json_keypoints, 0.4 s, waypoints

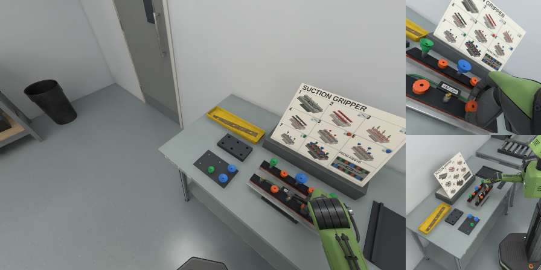R 392 -319 979, 0 0 -100, 76 -65 0, 20, tips 15 28 124, 24 63 125, 6 63 125, -10 44 56. Base. Camera 128 13 1598, 66 11 -74, 17 -99 0
{"arm": {"points": [392.0, -318.5, 1098.7, 376.5, -306.3, 978.7, 406.9, -331.9, 978.7], "thumb": [15.0, 28.3, 124.0], "index": [24.1, 63.1, 125.5], "middle": [6.1, 62.8, 125.3], "ring": [-10.1, 43.6, 55.5]}, "base": [0.0, 0.0, 0.000]}

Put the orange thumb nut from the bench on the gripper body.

{"arm": {"points": [391.6, -318.7, 1092.0, 381.7, -311.3, 972.0, 400.8, -327.1, 972.0], "thumb": [16.0, 41.3, 120.6], "index": [22.8, 55.4, 123.3], "middle": [6.4, 56.3, 122.1], "ring": [-10.1, 43.7, 55.5]}}
